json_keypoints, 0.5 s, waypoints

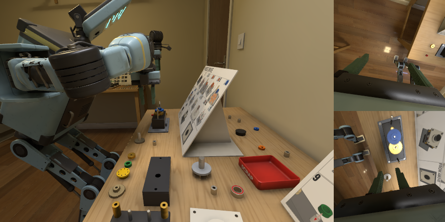R 451 -128 139, 1 1 -100, 100 1 1, 34. L 448 363 247, 0 0 -100, 0 -100 0, 110. Base. Camera 570 -757 297, -6 95 -30, 100 5 -5
{"right": {"points": [450.1, -129.0, 259.4, 424.0, -128.4, 139.2, 478.0, -128.1, 139.6]}, "left": {"points": [447.7, 363.0, 367.5, 447.6, 297.7, 247.6, 447.6, 427.7, 247.4]}, "base": [0.0, 0.0, 0.000]}

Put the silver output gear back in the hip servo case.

{"right": {"points": [423.7, -207.9, 225.8, 397.2, -207.6, 105.7, 451.1, -207.3, 105.9]}, "left": {"points": [447.7, 362.9, 367.6, 447.5, 297.7, 247.6, 447.6, 427.7, 247.5]}}
